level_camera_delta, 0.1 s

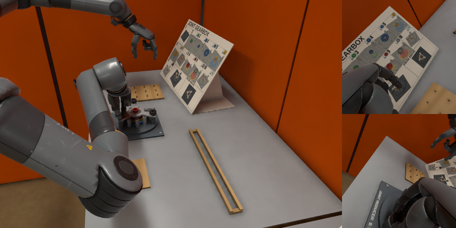R -176 486 800, 0 100 0, 3 0 100, 15, tips 13 31 123, 25 62 124, 6 62 124, -13 41 58. L -109 395 1133, 0 100 0, -100 0 8, 45, tips 16 -4 124, 27 -88 125, 6 -44 75, -13 -41 67. Base. Camera 559, 0 52 85, 100 0 0

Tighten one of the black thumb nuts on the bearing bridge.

R501500500500519500486t510536483i498481492m500482491r500500500 L501500500500500500499t500500500i500500500m500500500r500500500 B500500500
